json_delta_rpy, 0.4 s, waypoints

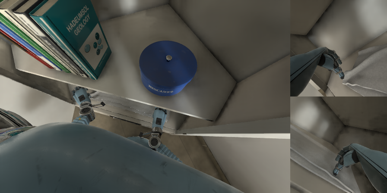R 449 9 257, 36 15 -92, 92 12 37, 39, tips 16 61 127, 24 117 127, 7 117 127, -11 118 122, -27 120 106. L 369 525 291, 17 28 -95, -52 -79 -32, 39, tips 16 -61 127, 25 -117 127, 6 -117 127, -11 -118 122, -27 -120 106. Camera 265 21 954, 34 13 -93, 37 -93 0

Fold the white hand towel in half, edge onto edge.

{"right": {"position": {"x": 0.0, "y": -0.1, "z": -0.7}, "rotation": {"roll": 0.0, "pitch": -0.1, "yaw": 0.0}, "grip": 0.38, "thumb": {"thumb_x": -0.6, "thumb_y": -1.8, "thumb_z": -0.1}, "index": {"index_x": 0.0, "index_y": 0.0, "index_z": -0.1}, "middle": {"middle_x": 0.1, "middle_y": -0.2, "middle_z": 0.2}, "ring": {"ring_x": 0.3, "ring_y": -0.7, "ring_z": 0.7}, "little": {"little_x": 0.3, "little_y": 0.1, "little_z": -0.7}}, "left": {"position": {"x": 6.6, "y": -7.5, "z": 6.0}, "rotation": {"roll": 6.9, "pitch": 1.0, "yaw": -9.4}, "grip": 0.36, "thumb": {"thumb_x": 0.0, "thumb_y": 0.0, "thumb_z": -0.3}, "index": {"index_x": 0.0, "index_y": 0.2, "index_z": 0.0}, "middle": {"middle_x": -0.1, "middle_y": 0.2, "middle_z": -0.1}, "ring": {"ring_x": 0.0, "ring_y": 0.0, "ring_z": -0.2}, "little": {"little_x": 0.1, "little_y": -0.2, "little_z": 0.0}}}
